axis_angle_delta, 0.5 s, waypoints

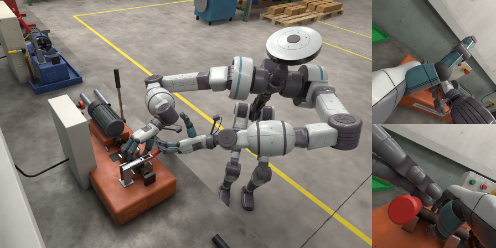R 639 -634 138, 47 -24 -85, 61 -60 51, 41, tips 21 27 153, 30 88 154, 6 88 154. L 556 -497 222, -56 -78 -27, -83 55 11, 52, tips 151 -44 45, 33 -116 155, 18 -118 154. Camera 1413 -373 986, -78 -5 -62, -12 99 6

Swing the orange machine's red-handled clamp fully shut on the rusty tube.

right position: -0.1 0.0 0.1; rotation: 0.46 0.89 -0.01 0.4; gripper: 4.0; thumb: 0.0 0.1 0.0; index: 0.0 -0.1 0.0; middle: 0.0 0.0 0.0
left position: -0.2 0.1 -0.6; rotation: 0.61 0.78 0.16 3.1; gripper: 3.8; index: -0.2 -0.3 -0.1; middle: -0.6 1.1 0.1
